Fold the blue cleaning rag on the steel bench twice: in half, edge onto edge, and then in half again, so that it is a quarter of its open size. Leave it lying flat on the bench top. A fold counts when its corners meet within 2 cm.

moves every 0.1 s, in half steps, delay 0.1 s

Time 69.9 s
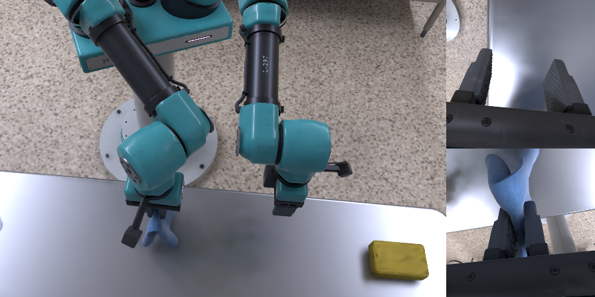C558 R483700336501600500401501511012 L544705346500600500494500400059

hold
hold
hold
hold
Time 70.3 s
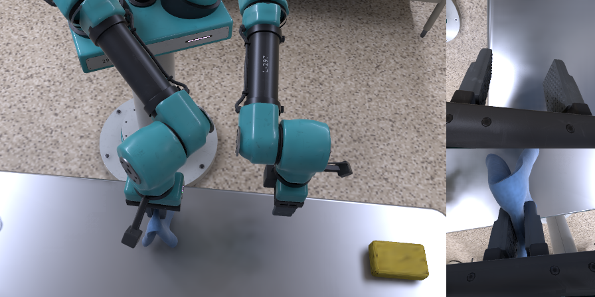C558 R483700336501600500401501511012 L544705346500600500494500400059

hold
hold
R502498498499500496500
R507498495497500490500
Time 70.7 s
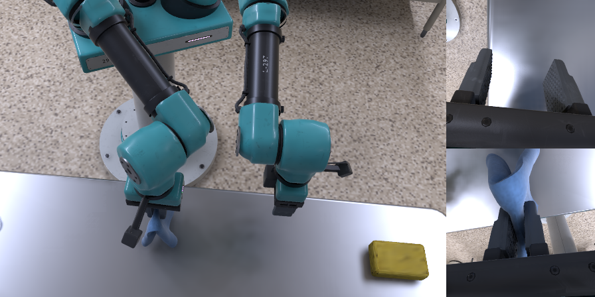C558 R484700336501600500401501511012 L544705346500600500494500400059

R509498495498500484500
R509500495499500480500
R509498493497500477500
R511498494498500475500
